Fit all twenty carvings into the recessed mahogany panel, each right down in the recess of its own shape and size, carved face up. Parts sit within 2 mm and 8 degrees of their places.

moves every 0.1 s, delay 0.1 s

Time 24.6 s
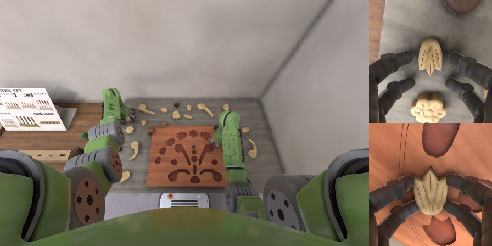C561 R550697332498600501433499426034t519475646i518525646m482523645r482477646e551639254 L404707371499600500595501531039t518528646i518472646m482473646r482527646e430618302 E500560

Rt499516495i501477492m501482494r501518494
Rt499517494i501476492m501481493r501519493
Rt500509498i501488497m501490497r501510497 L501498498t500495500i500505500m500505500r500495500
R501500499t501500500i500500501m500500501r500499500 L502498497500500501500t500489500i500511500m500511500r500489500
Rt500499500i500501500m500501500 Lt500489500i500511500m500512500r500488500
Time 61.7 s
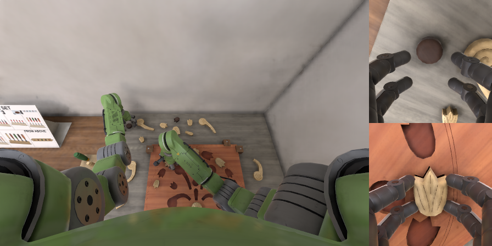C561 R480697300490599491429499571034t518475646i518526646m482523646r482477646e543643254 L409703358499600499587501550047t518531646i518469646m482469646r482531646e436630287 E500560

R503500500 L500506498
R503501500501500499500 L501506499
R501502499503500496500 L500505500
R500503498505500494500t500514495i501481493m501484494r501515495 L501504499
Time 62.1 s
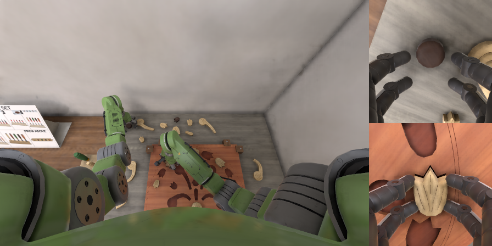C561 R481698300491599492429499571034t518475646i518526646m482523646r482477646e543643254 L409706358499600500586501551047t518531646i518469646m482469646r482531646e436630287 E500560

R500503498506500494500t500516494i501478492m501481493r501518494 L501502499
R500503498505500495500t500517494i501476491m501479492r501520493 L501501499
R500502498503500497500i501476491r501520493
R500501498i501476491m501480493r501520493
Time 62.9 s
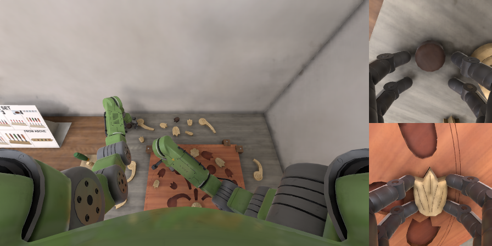C561 R480699300500600501429499570034t519475646i518525646m482523646r482477646e541643254 L408708358499600500586501550047t518531646i518469646m482469646r482531646e436630287 E500560

Rt500509497i500488496m500490497r500510497 Lt500495500i500505500m500505500r500495500
R501500498t501500500i500499500m500499500r500501500 L500498499t500489500i500510500m500511500r500489500
Rt500499500i500501500m500501500r500499500 Lt500489500i500511500m500511500r500489500
Rt500498500i500501500m500501500r500499500 Lt500497499i500504499m500504499r500496499
R501499499i500502500m500502500r500498500 Lt500493498i500511497m500510497r500490497
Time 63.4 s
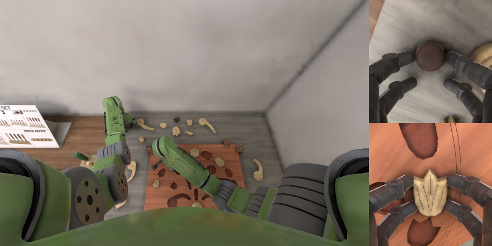C561 R480698299500600501429499570037t519473646i518527646m482524646r482475646e541643254 L408708358499600500586501551032t518523647i518475647m482478646r482522646e436630287 E500560

R501498499t500498500i500502500m500503500r500498500 L501498499t500487495i500520493m500517493r500483493
R502493500t500492500i500509500m500511500r500490500 L502493498t500483494i500523491m500520492r500480492
R504488500500499500500t500491500i500510500m500512500r500489500 L504486496500501500500t500481494i500525491m500516494r500484494
R514483501500496500500i500507501m500509501 L513477489500504501500t500481493i500525491
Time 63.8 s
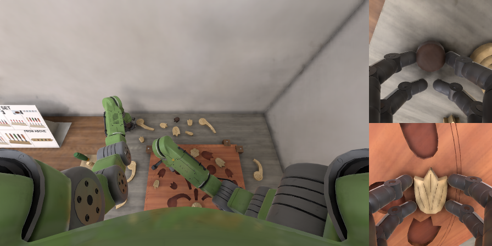C561 R481697300499600501429499570047t519468646i518532646m482530646r482470646e542643254 L409706358499600500586501550030t518523646i518477646m482494640r482507640e436631286 E500560

R527481503500491500500r500495501 L525472480499507500500r500493498
R544483507500486500500 L538473469499511500500
R557487509500482500500 L547478461499514500500t500483494m500506498
R563493510500481499500 L551487456499515500500i500524492r500494498
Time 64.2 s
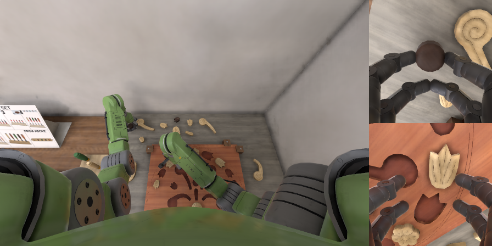C561 R494690302499600500419499559057t519464646i518537647m482537647r482463647e550642248 L420695349498600501592501540029t518522646i518477646m482494641r482506641e445635272 E500560

R564498510500480499500 L551495455499515500500t500484494m500505498r500495498
R562501510500480499500 L551500454499516499500t500485495i500523492m500504498r500496498
R558501510501481499500 L552501455499516499500i500522493m500503499r500497499
R557501509501481499500 L553500455499516499500t500486495i500521493r500498499
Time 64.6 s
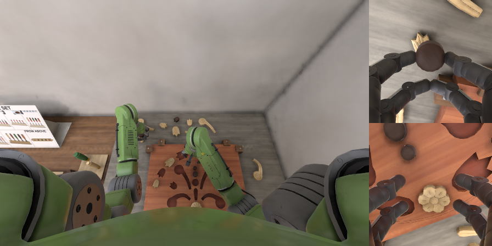C561 R519689308498600500406498534057t519463646i518537647m482537647r482463647e554641240 L441693331498600501598502518029t518522646i518477646m482494641r482506641e451637252 E500560

R557501509500481498500 L553500455499516499500i500520493m500502499
R557501510500482498500 L552500454499516499500t500487496i500519494r500499499
R556501510501482499500 L551501454499516499500m500501499
R555500510501482499500 L551501454499516499500
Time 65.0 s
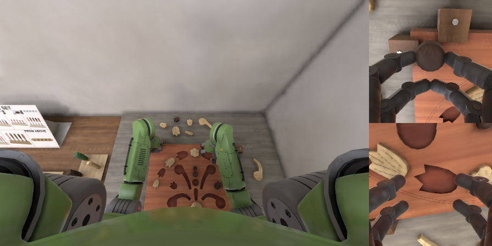C561 R543689313498600500400498508057t519463646i518537647m482537647r482463647e551639237 L463693313498600501600502495030t518522646i518477646m482494642r482507642e449637236 E500560

R553500510500483498500 L552502455498516500500
R545500509500485498500 L551502456497516500500e481502497
R536500507500488499500e499496512 L550502456496515500500e485504507
R523500504500493499500 L550501456495515501500
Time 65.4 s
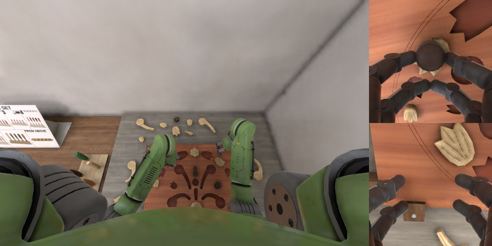C561 R563689317498600500401498484057t519463646i518537647m482537647r482463647e549638242 L485693295497600500596503473030t518522647i518477646m482493641r482507641e442636233 E500560

R513500502 L551500457495515501500
R505501500500499499500 L548500459494514501500
L542500463494513501500
L532502472494510500500
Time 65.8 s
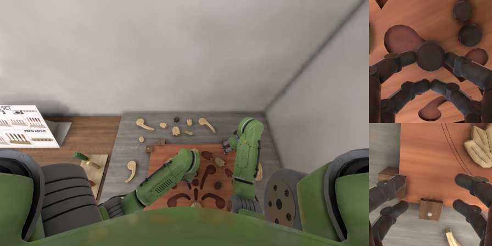C561 R568689318498600499402498480057t519463646i518537647m482537647r482463647e549638243 L505693277493600494588504453030t518522647i518477646m482493641r482507641e445638242 E500560

L523504480495507500500
L513503489
L505501495498501500500
L500501498
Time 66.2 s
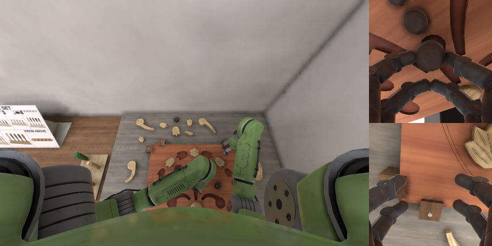C561 R567689318499600499402499480057t519463646i518537647m482537647r482463647e549638243 L513694270491599490584502446030t518522647i518477646m482493641r482507641e449638245 E500560

hold
hold
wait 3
R499500500 L498500500
hold
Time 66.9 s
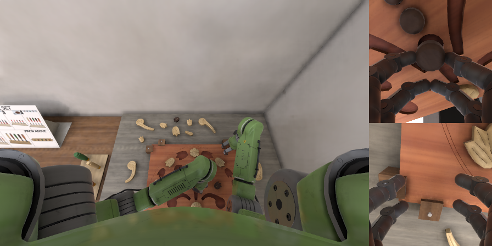C561 R567689318499600499402499480057t519463646i518537647m482537647r482463647e549638244 L513695270491599489584502446030t518522647i518477646m482493641r482507641e449638245 E500560

hold
R499499499
hold
L500501499
L500508499
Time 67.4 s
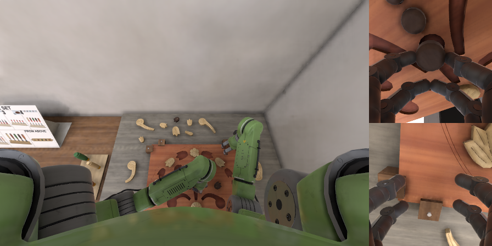C561 R567689318499600499402499480057t519463646i518537647m482537647r482463647e549638243 L513695270491599489584502446030t518522647i518477646m482493641r482507641e449638245 E500560

L501514499
L502511499500500499500
L501504501
L500501501
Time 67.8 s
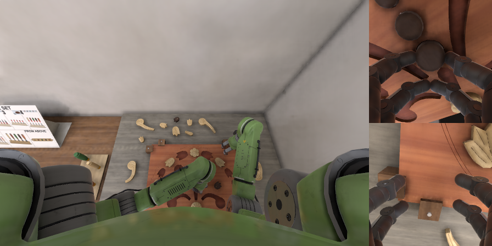C561 R567689318499600499402499480057t519463646i518537647m482537647r482463647e549638243 L513699270492599489584501446030t518522647i518476646m482493641r482507641e449639245 E500560

L501500501
L500501500504500498500
L499503499507501496500
L498504498508501494500
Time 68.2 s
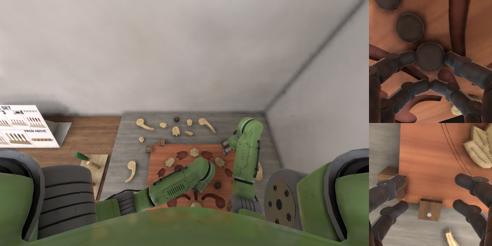C561 R567689318499600499402499480057t519463646i518537647m482537647r482463647e549638244 L513699271494600494584502445030t518522647i518476646m482493641r482507641e447640244 E500560

L499504497507500494500
L499504497505500496500
L499504497
hold
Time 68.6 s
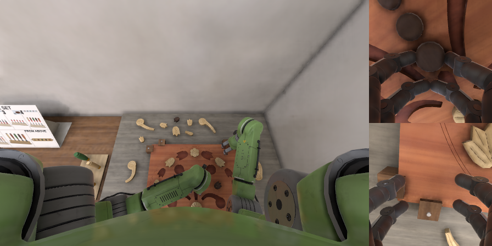C561 R567689318499600499402499480057t519463646i518537647m482537647r482463647e550638244 L514700270500600502584501445030t518522647i518476646m482493641r482507641e442640242 E500560

L499503498500500500500
hold
hold
R500500499 Lt500491497i500514496m500501500r500499500
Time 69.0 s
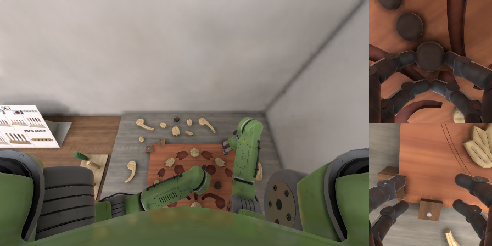C561 R567689318499600499402499480057t519463646i518537647m482537647r482463647e550638244 L513700270500600503584501445030t518522647i518476646m482493641r482507641e441640242 E500560

R500501499 Lt500497499i500505499m500501500r500499500
R500501499 Lt500501500i500499500m500499500r500501500
R500501499 L499502498t500501500i500499500m500499500r500501500
R497501501 L499501499t500502500i500498500m500498500r500502500
R492500504 L498499499t500503500i500498500m500497500r500503500
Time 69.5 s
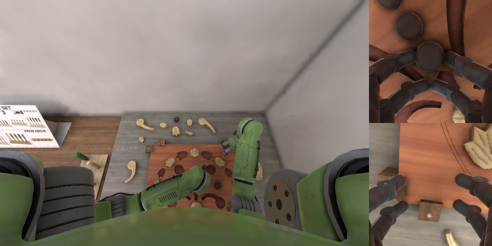C561 R567690317499600499402499480057t519463646i518537647m482537647r482463647e549638243 L513700270500600503584501445033t518523646i518475646m482492642r482508642e441640242 E500560

R479498510 L498495499499499500500t500506500i500494500m500491501r500509501
R465498516 L497489501499497500500t500509500i500491500m500483503r500517503
R452499522 L489484505500490500500t500505500i500495500m500483504r500517504
R444501525501500500500 L480481509500480500500i500499500m500486503r500513503
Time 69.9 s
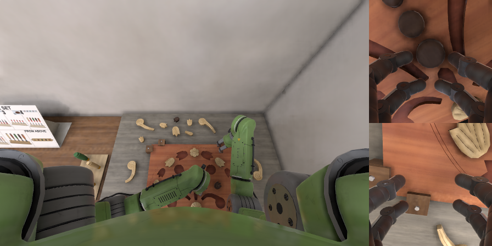C561 R556690323499600499402499480057t519463646i518537647m482537647r482463647e550638248 L512697271500600502586501448047t518531647i518468646m482481644r482519644e439639241 E500560

R439500527 L469483514499468500500t500499500m500492502r500508502
R438500527 L459488518499458501500
R438500528 L453494520500452501500m500498501
R440502528 L451498521500450501500
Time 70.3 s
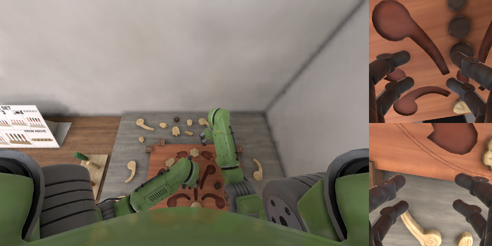C561 R531690334500600500402500480057t519463646i518537647m482537647r482463647e547639261 L498691277500600501600500496047t518531647i518468646m482471646r482530646e434637232 E500560

R440502528 L451500522500449501500m500499500
R439504527 L452501522500450501500
R440509525 L454501520500451501500
R444515523 L457501519500454501500r500501500
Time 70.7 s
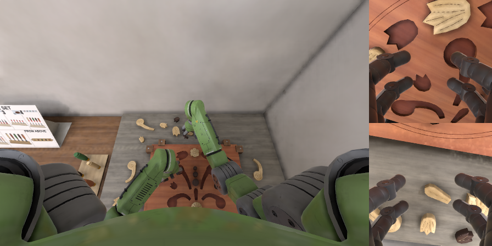C561 R506692345500600499402500480057t519463646i518537647m482537647r482463647e536635277 L478691286500600499578500563046t518531647i518469646m482470646r482530646e438635220 E500560

R453518520 L465502516500462502500
R464517516 L473502513500471502500
R479511510 L484501507501481501500
R490505505 L492500503501490501500
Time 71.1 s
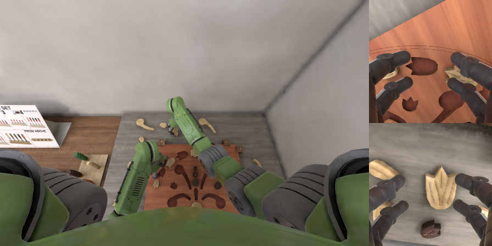C561 R488699352500600499402500480057t519463646i518537647m482537647r482463647e526630287 L465691292500600499537501593046t518531647i518469646m482470646r482531646e445636218 E500560

R497502501
hold
hold
hold
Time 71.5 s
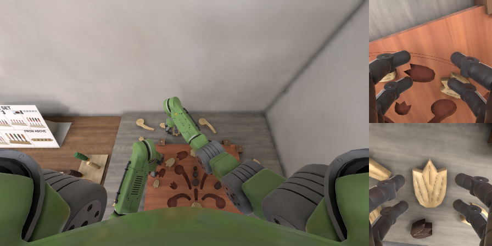C561 R486700353499600500402499480057t519463646i518537647m482537647r482463647e526630288 L463691293500600499532501595046t518531647i518469646m482470646r482531646e445636218 E500560

hold
hold
R501499499
R502499499 L501499499
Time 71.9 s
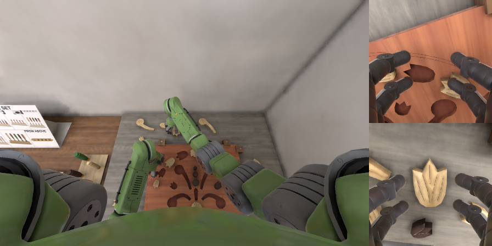C561 R486700353499600500402499480057t519463646i518537647m482537647r482463647e526630287 L463691293499600499532501595046t518531647i518469646m482470646r482531646e446636218 E500560

hold
hold
hold
R500504499
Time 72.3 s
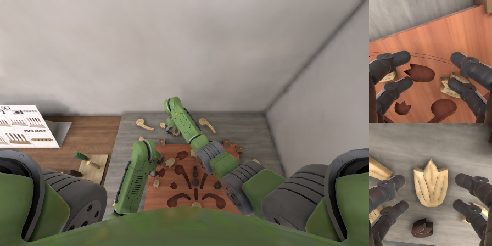C561 R486700353499600500402499480057t519463646i518537647m482537647r482463647e526630288 L463691293499600499532501595046t518531647i518469646m482470646r482531646e445636218 E500560

R500508499
R500511498 L501500499
R500510499
R501509499
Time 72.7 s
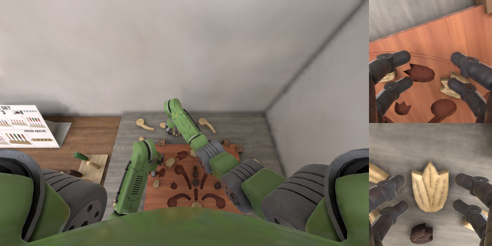C561 R486705353499600500402499480057t519463646i518537647m482537647r482463647e526630288 L463691293499600499532501595046t518531647i518469646m482470646r482531646e445636218 E500560

R501505500
R501502500
R500500499
hold
hold
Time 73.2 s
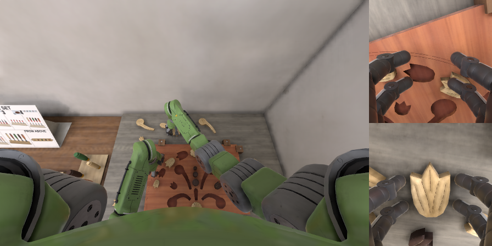C561 R486706353499600500402499480057t519463646i518537647m482537647r482463647e525630288 L463691293499600499532501595046t518531647i518469646m482470646r482531646e445636218 E500560

R501499499t500502501i500497500m500497500r500503500
Rt500508501i500492500m500491500r500509500 L501500498
Rt500512500i500488500m500488500r500512500
R501499499500500501500t500508500i500492500m500492500r500508500 L501501499
Rt500505498i500492498m500493498r500508498
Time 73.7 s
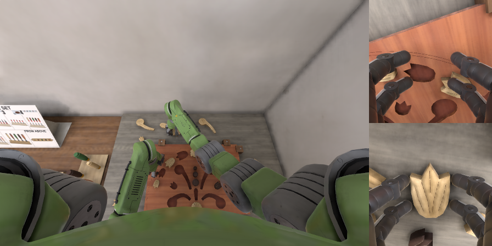C561 R486706353499600500402499480043t519471647i518530647m482529647r482471647e526630288 L464692293499600499532501595046t518531647i518469646m482470646r482531646e445636218 E500560

R501498499t500511496i500483495m500485495r500514495 L500500500
R501494499t500518494i500474491m500477492r500523492
R503488497500499500500m500477492
R510481491500495500500
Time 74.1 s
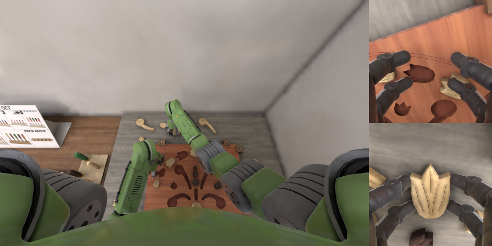C561 R486705353498600500402498480041t519472646i518529646m482526646r482474646e526630287 L463692293499600499532501595046t518531647i518469646m482470646r482531646e445636218 E500560

R518475484500489500500m500478493
R529474474500483499500
R539477466499477498500
R546485461498473498500 L501499501
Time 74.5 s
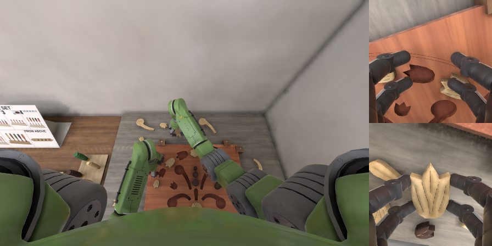C561 R495695345499600500407499462041t519472646i518529646m482526646r482474646e535636275 L463692293500600499532501595046t518531647i518469646m482470646r482531646e446636218 E500560

R549492460498472497500 L501499505
R549498458497471496500 L501500517
R548501457496471496500 L501500531
R546502459496472496500 L501499547
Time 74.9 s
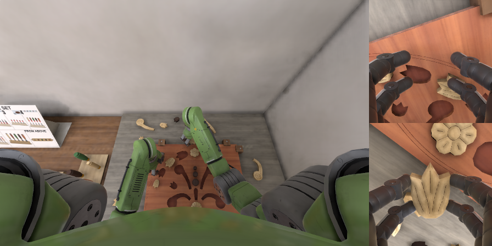C561 R515692329502600498430500428041t519472646i518529646m482526646r482474646e546638258 L463692298499600499532501595046t518531647i518469646m482470646r482531646e448638226 E500560

R543502462496474496500 L502498558
R535503469497479496500 L502498564
R525504477497485497500 L502498564
R515503486498491498500 L502500565
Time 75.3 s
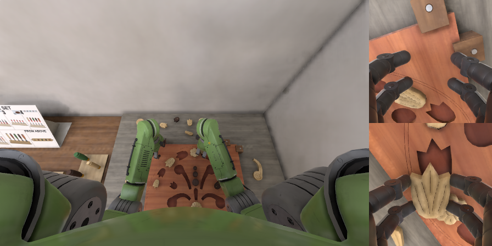C561 R531692315507600496458500409041t519472646i518529646m482526646r482474646e552637243 L463692323499600498532502595046t518531647i518469646m482470646r482531646e452640251 E500560

R507501493499495499500 L502503565
R502501497 L502509564
L502515561
L501517551
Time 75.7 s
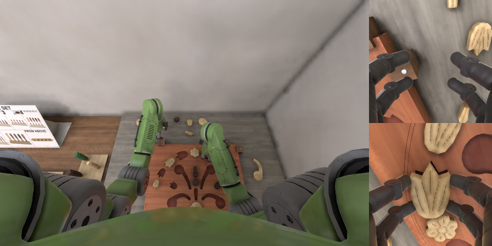C561 R534693312509600495464499407041t519472646i518529646m482526646r482474646e552637241 L464695350499600498532502595046t518531647i518469646m482470646r482531646e455636277 E500560

L501515538
L501511522
L501507509
L500504501
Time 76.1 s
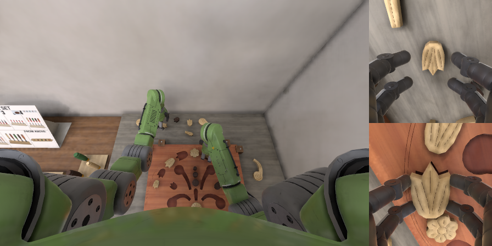C561 R534693312509599495464499407041t519472646i518529646m482526646r482474646e552637240 L464700364499600498532502595046t518531647i518469646m482470646r482531646e456632287 E500560

L500501499
hold
hold
R500508500499499498500 L500503499
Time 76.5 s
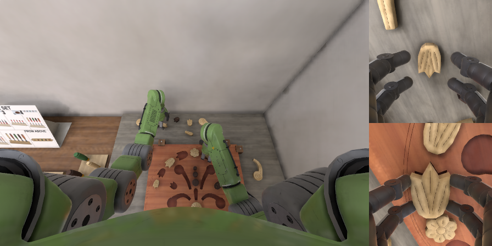C561 R534693312509599495464499407041t519472646i518529646m482526646r482474646e552637241 L464701365499600499532501595046t518531647i518469646m482470646r482531646e456632288 E500560

R500514499 L500505499500499500500
R499511499500499498500 L499507499
R498505499 L499507499500499500500
R497501500500500500500 L500507499
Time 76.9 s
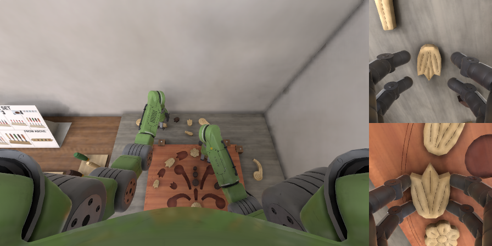C561 R534698312512599494465499406041t519472646i518529646m482526646r482474646e552638242 L464704365499600499531501595046t518531647i518469646m482470646r482531646e456633288 E500560

R496500500500500501500 L501507499
R498501500501500503500i500474491m500479493 L501507499
R501502499502500506500 L500505499
R502502499503500507500 L500503499
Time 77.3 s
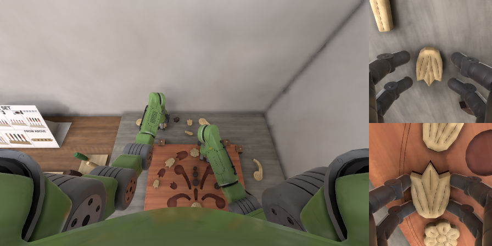C561 R533698312509599495465498406040t519472646i518529646m482526646r482474646e552638241 L464707365499600499531501595046t518531647i518469646m482470646r482531646e456633289 E500560

R502502498503500507500 L500503499
R502502498502500505500
R501502499
R501502499
